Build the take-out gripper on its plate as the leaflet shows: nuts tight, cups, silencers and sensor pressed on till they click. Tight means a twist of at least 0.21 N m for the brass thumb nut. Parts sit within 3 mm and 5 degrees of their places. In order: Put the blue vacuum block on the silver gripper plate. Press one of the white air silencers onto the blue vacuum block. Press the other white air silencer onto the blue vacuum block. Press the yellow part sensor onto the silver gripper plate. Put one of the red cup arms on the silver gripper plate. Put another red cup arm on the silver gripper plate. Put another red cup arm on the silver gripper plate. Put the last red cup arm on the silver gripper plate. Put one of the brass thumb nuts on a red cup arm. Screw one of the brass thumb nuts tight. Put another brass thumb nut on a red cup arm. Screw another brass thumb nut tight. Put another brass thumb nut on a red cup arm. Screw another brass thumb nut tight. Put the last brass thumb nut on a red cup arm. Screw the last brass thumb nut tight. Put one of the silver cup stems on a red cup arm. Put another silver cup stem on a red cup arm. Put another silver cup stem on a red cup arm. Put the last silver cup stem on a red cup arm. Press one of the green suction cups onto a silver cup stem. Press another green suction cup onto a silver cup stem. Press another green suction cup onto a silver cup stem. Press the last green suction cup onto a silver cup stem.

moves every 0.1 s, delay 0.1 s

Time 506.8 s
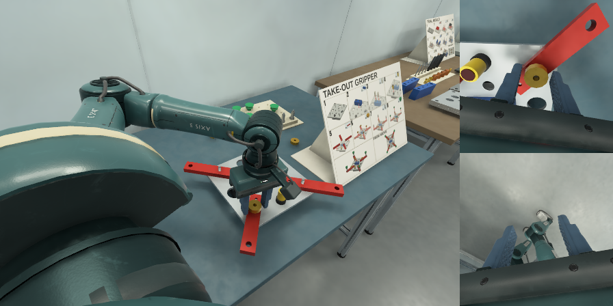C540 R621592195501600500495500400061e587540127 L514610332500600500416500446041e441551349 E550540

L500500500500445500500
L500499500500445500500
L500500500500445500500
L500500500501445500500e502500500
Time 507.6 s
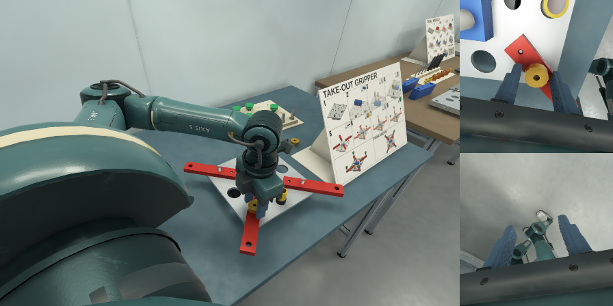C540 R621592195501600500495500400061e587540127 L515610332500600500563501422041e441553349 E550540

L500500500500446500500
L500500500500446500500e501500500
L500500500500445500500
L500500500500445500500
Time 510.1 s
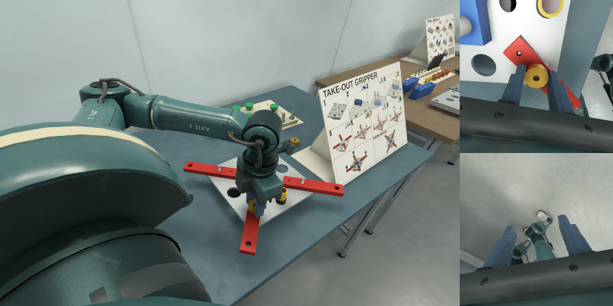C540 R621591195501600500495500400061e587540127 L515610332500600500529500404031e441551349 E550540

L499500501500554500500
L499500501500555500500
L499500500500555500500
L499500500500555500500
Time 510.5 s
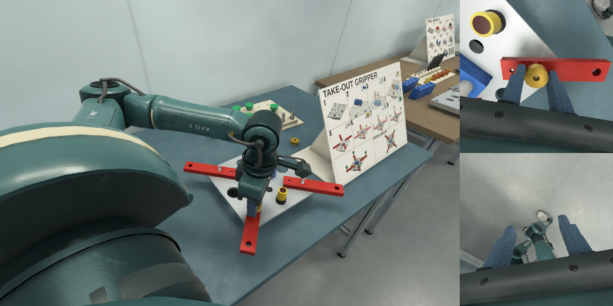C540 R621591195501600500495500400061e587540127 L514610332500600500440500420031e441551349 E550540

L499500501500555500500
L499500501500555500500e500496500
L499499501500554500500
L500500501500554500500
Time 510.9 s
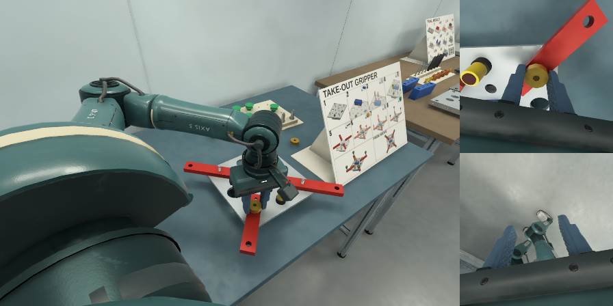C540 R621592195501600500495500400061e587540127 L514610332500600500400500491031e441551349 E550540

L500500501500555500500
L500500501500555500500
L500500500500554500500
L500500500500555500500
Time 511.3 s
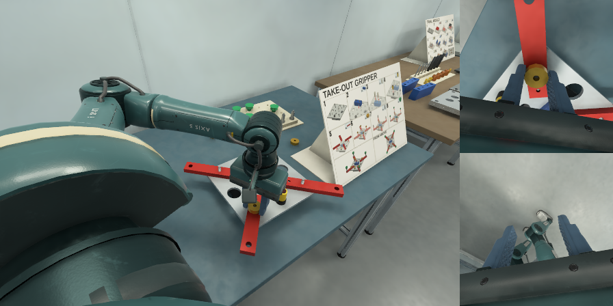C540 R621592195501600500495500400061e587540127 L514610332500600500427500568031e441551349 E550540

L500500501500555500500
L500500501500542500500e501495501
L500500501500520500500
hold
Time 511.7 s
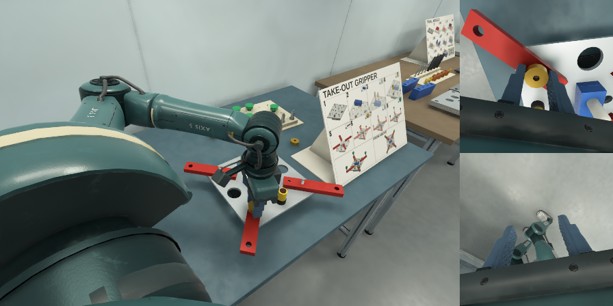C540 R621592195501600500495500400061e587540127 L514610333500600500487500599031e441549349 E550540

hold
L500500500500499500514
L500500500500499500510
L500500500
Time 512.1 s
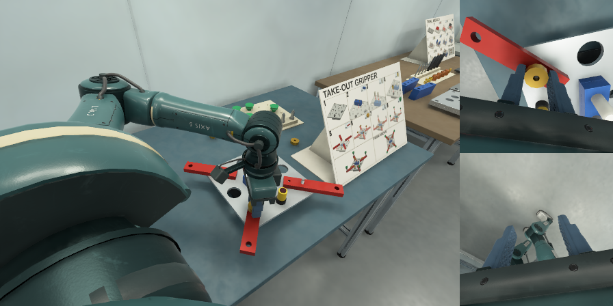C540 R621592195501600500495500400061e587540127 L514610333500600500488500599040e441549349 E550540

hold
L500500500500496500500
L500500500500477500500
L500500500500456500500
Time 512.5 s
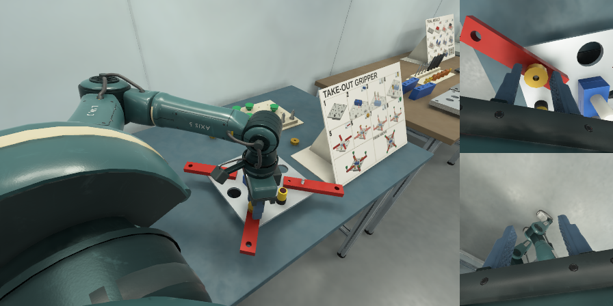C540 R621592195501600500495500400061e587540127 L514610333500600500481500598041e441549349 E550540

L500500500500447500500
L500500500500446500500
L500499500500446500500
L500499500500446500500
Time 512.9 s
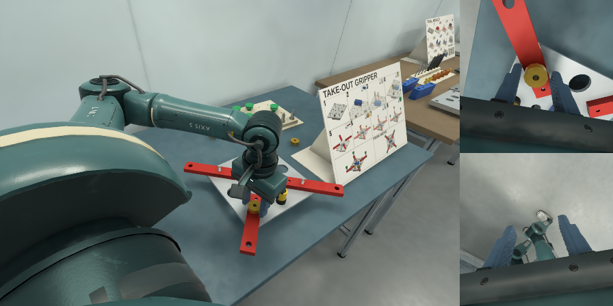C540 R621592195501600500495500400061e587540127 L514610332500600500416500555041e441550349 E550540

L500500500500445500500
L501500501500445500500
L500500500500446500500
L500500499500446500500e501499500
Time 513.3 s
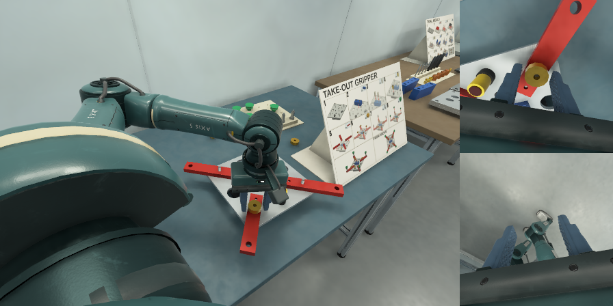C540 R621592195501600500495500400061e587540127 L514610332500600500403500474041e441552349 E550540

L500500499500445500500
L500500500500445500500
L500500500500446500500
L500500500500446500500
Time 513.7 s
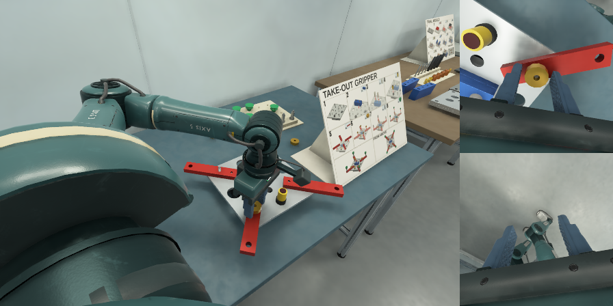C540 R621592195501600500495500400061e587540127 L514610332500600500454500411041e441552349 E550540

L499500500501445500500
L500500500501445500500
L500500500500446500500e500497501
L500500500500445500500
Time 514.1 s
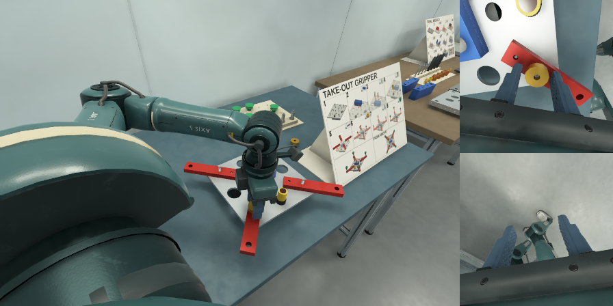C540 R621592195501600500495500400061e587540127 L515610332500600500535501406041e441552349 E550540

L500500500500445500500
L500500499500445500500
L500500500500445500500
L500500500500445500500
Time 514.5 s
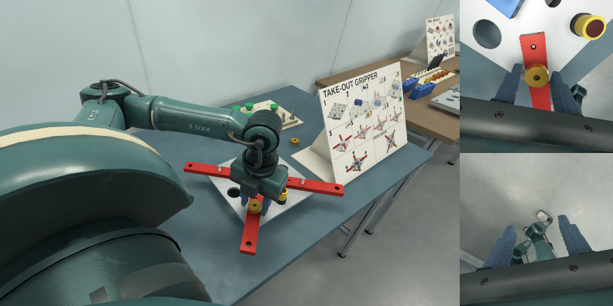C540 R621591195501600500495500400061e587540127 L515610333500600500593500464041e441553349 E550540

L500500500500446500500
L500499500500446500500
L500500500500445500500
L500500500500449500460
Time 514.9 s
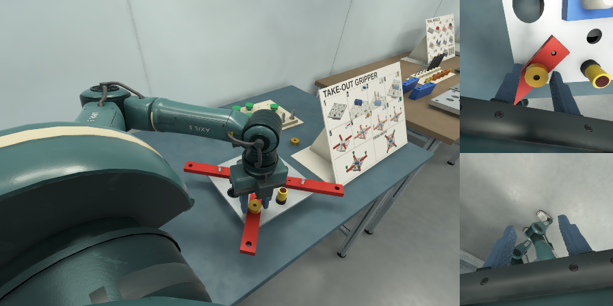C540 R621591195501600500495500400061e587540127 L514610333500600500589500545041e441554348 E550540

L500500500500469500500
L500500500500489500500
hold
L500500500500504500500
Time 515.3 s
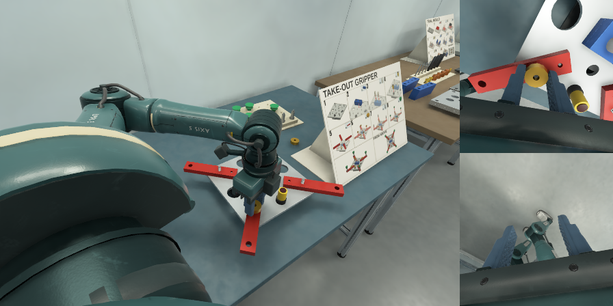C540 R621591195501600500495500400061e587540127 L514610333500600500565500576031e440554348 E550540

L500500500500524500500
L500500500500544500500e501495501
L500500500500553500500
L499500500500554500500
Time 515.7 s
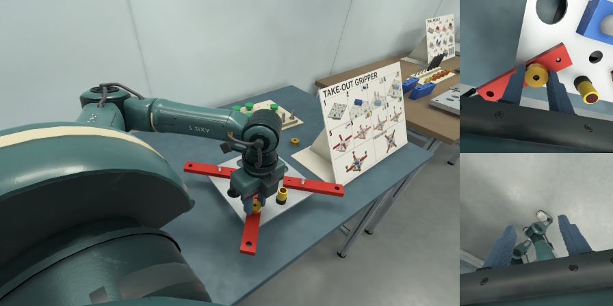C540 R621591195501600500495500400061e587540127 L514610333500600500592500539031e441553349 E550540

L499500500500554500500
L499501500500555500500
L499501500500555500500
L499501500500555500500
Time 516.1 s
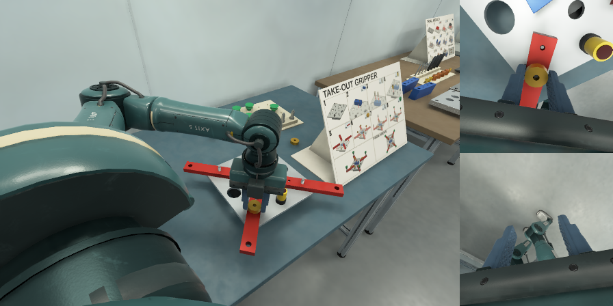C540 R621592195501600500495500400061e587540127 L515610333500600500591500458031e441553349 E550540

L499501500500555500500
L499501500500555500500
L499501500500554500500e500495501
L499501501500554500500
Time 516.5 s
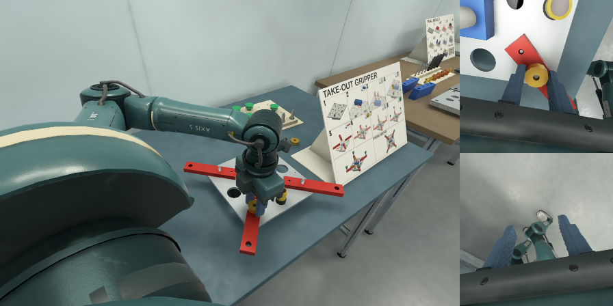C540 R621592195501600500495500400061e587540127 L515610332500600500529500404031e441552349 E550540

L499501501500555500500
L499501500500555500500
L499501500500555500500
L499501500500555500500
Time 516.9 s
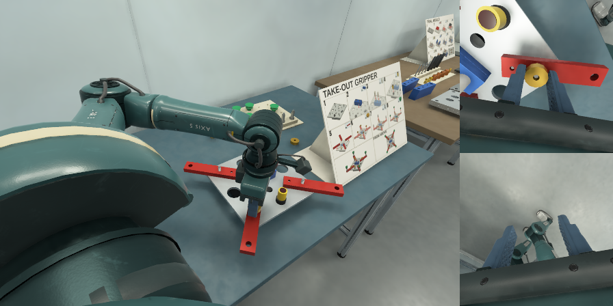C540 R621592195501600500495500400061e587540127 L514610332500600500449500414031e441551349 E550540

L499501501500555500500
L499500501500554500500
L499500501500554500500
L499500501500555500500e499494501
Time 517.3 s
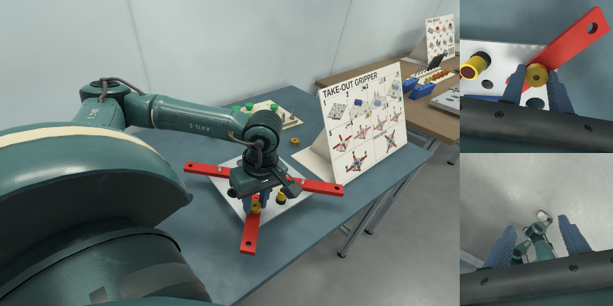C540 R621592195501600500495500400061e587540127 L514610332500600500402500481031e441551349 E550540

L499500501500554500500
L500500501500555500500
L500500500500555500500
L500500500500555500500
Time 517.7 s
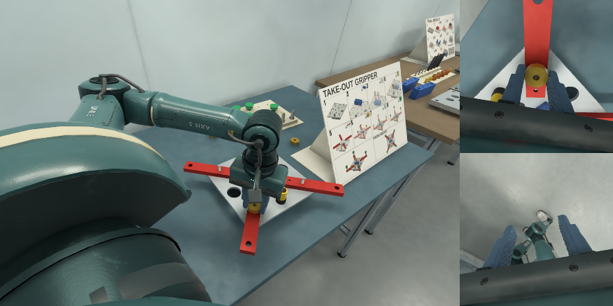C540 R621591195501600500495500400061e587540127 L514610332500600500420500560031e441550349 E550540

L500500500500555500500
L500500500500551500500
L500500500500531500500
L500500500500510500500
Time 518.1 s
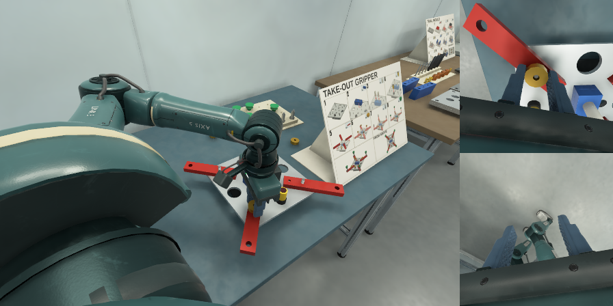C540 R621591195501600500495500400061e587540127 L514610332500600500484500599031e441550349 E550540

L500500500500502500500
hold
L500500500500500500514
L500500500500500500510
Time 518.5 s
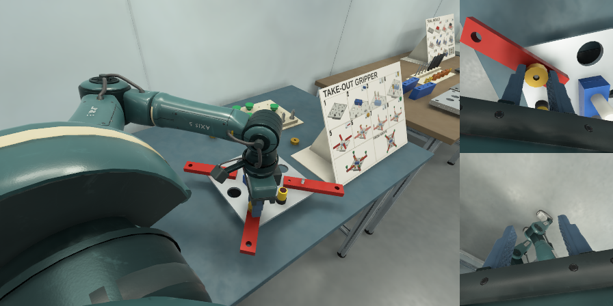C540 R621591195501600500495500400061e587540127 L514610332500600500488500599031e441550349 E550540

hold
hold
L500500500500496500500
L500500500500475500500
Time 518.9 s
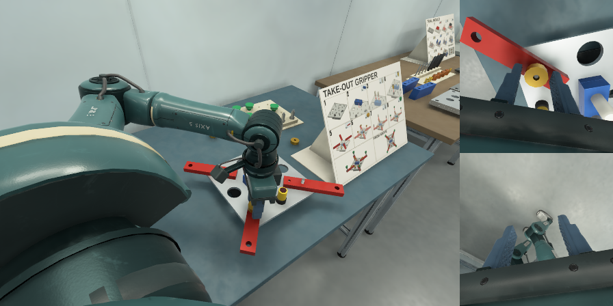C540 R621591195501600500495500400061e587540127 L514610332500600500487500599041e441550349 E550540

L500500500500454500500
L500500500500444500500
L500500501500442500500e500499500
L500500500500442500500
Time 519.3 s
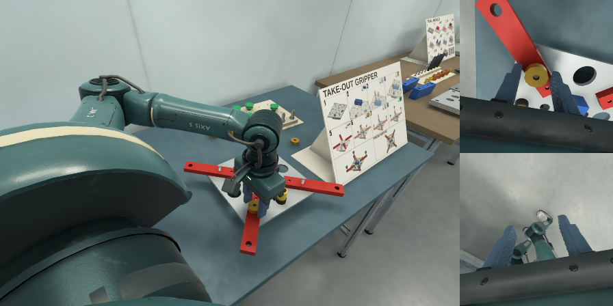C540 R621591195501600500495500400061e587540127 L514610332500600500427500569041e441550349 E550540

L500500500500442500500
L500500500500442500500
L500501500500442500500
L500500500500443500500
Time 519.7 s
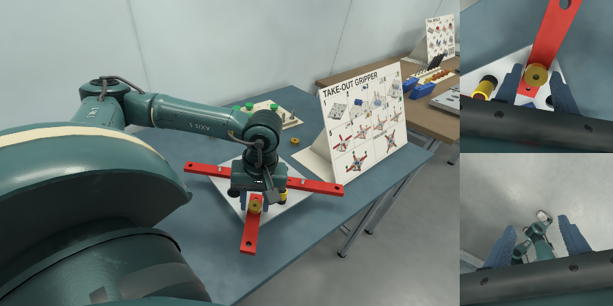C540 R621591195501600500495500400061e587540127 L514610332500600500401500487041e441551349 E550540

L500500500500443500500
L500500500500443500500e500499500
L500500500500442500500
L500500500501442500500
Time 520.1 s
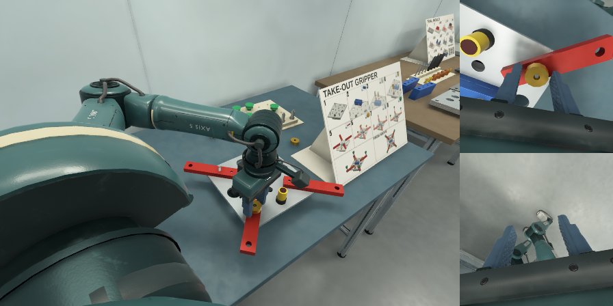C540 R621591195501600500495500400061e587540127 L514610332500600500447500415041e441551349 E550540

L500500500501443500500
L500500499500443500500
L500500500500442500500
L501500500500442500500e500498501
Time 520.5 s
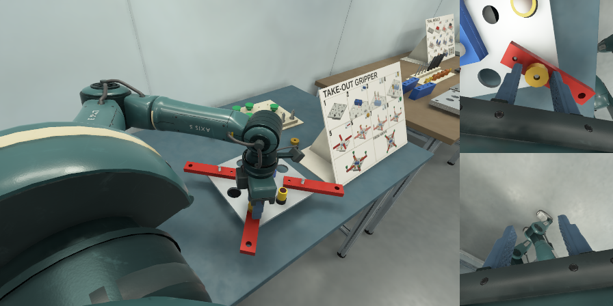C540 R621591195501600500495500400061e587540127 L515610332500600500532501405041e441553349 E550540

L500500500500442500500
L500500501500443500500
L499500500500443500500
L500500500500442500500
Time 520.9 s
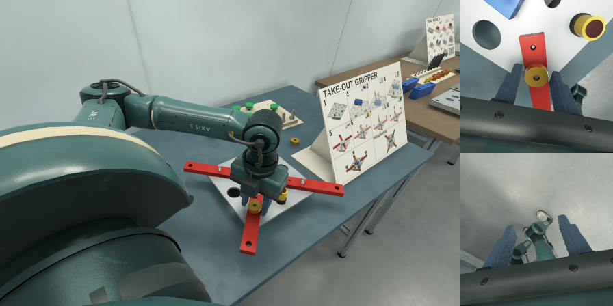C540 R621591195501600500495500400061e587540127 L515610333499600500593501464041e441552349 E550540

L500500500500447500460
L500500500500467500500
L500500500500489500500
hold
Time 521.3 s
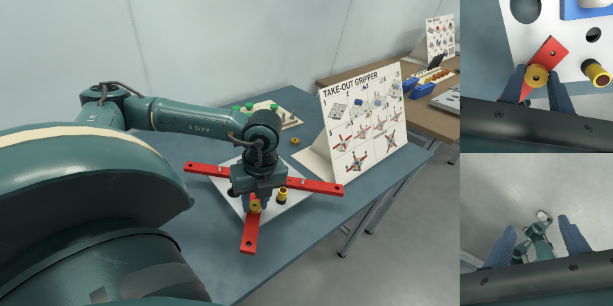C540 R621591195501600500495500400061e587540127 L514610333500600500597500526031e441553349 E550540

L500500500500504500500
L500500500500524500500
L500500500500545500500
L500500500500555500500
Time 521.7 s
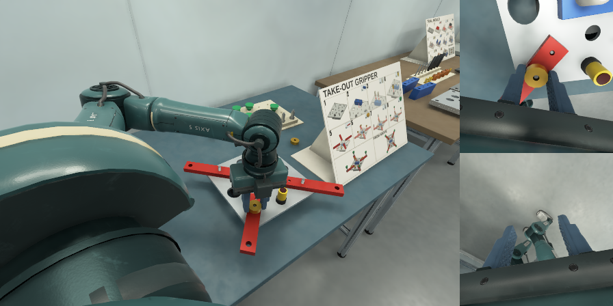C540 R621591195501600500495500400061e587540127 L514610333500600500600500501031e441553349 E550540

L500500500500556500500
L500500500500556500500e500496501
L500500500500557500500
L500500500500557500500
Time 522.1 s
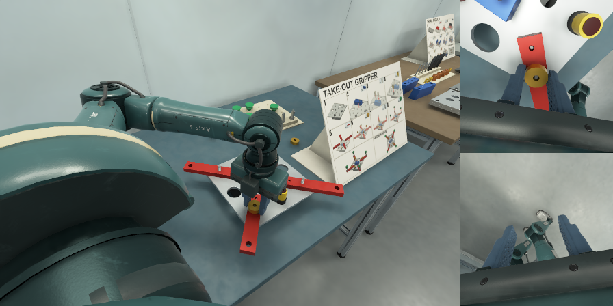C540 R621591195501600500495500400061e587540127 L515610332500600500566500425031e441552349 E550540

L499500500500557500500
L499500500500557500500
L499500500500557500500
L499500500500556500500
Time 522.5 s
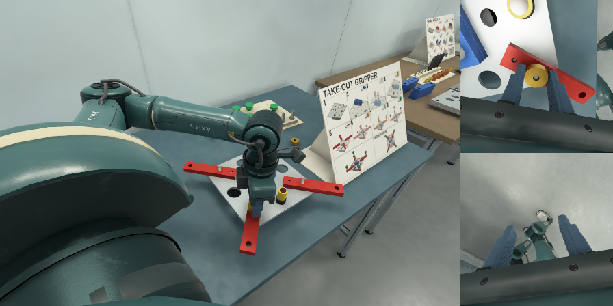C540 R621591195501600500495500400061e587540127 L515610332500600500485500401031e441552349 E550540

L499500501500556500500e499494501
L499500501500556500500
L499500501500554500500
L499500501500542500500
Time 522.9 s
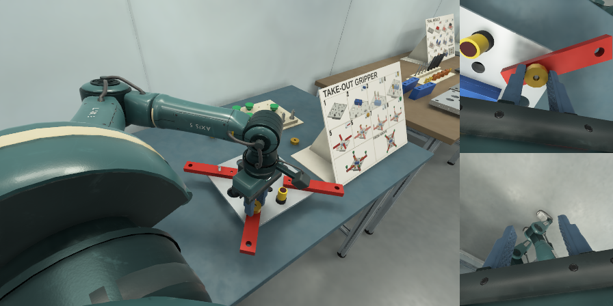C540 R621591195501600500495500400061e587540127 L514610332500600500415500447031e441550349 E550540

L499501501500529500500
L499501501500523500500
L500501501500521500500
L500501501500521500500
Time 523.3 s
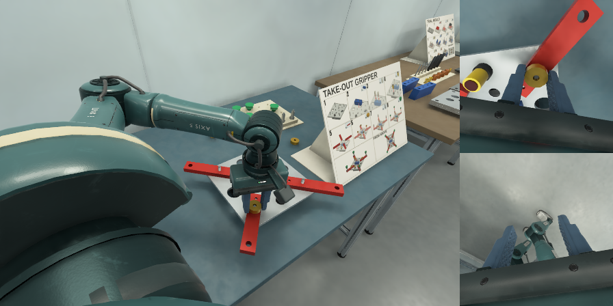C540 R621591195501600500495500400061e587540127 L514610332500600500401500489031e441550349 E550540

L500500501500521500500
L500501501500522500500
L500501502500522500500
L500500502500522500500
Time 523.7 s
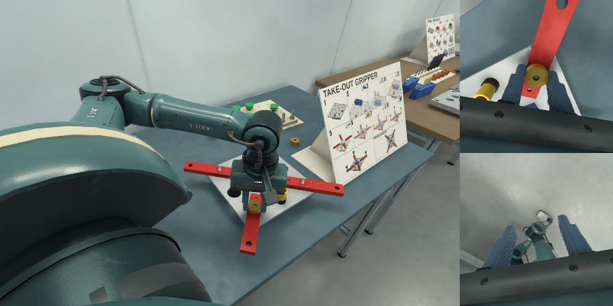C540 R621591195501600500495500400061e587540127 L514610332500600500403500522031e441550349 E550540

L500500502500521500500
L500500501500521500500
L500500501500521500500
L500500500500517500500
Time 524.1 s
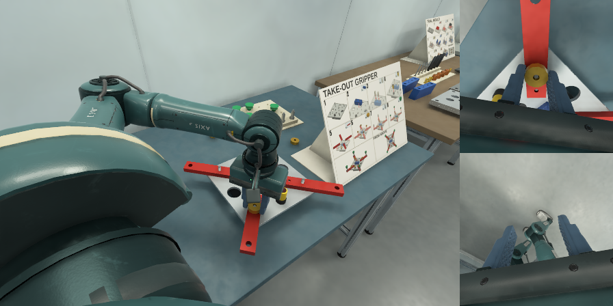C540 R621591195501600500495500400061e587540127 L514610332500600499414500552031e441550349 E550540

L499500500500511500500
L499500500500507500500
L500500500500507500500
L500500500500507500500
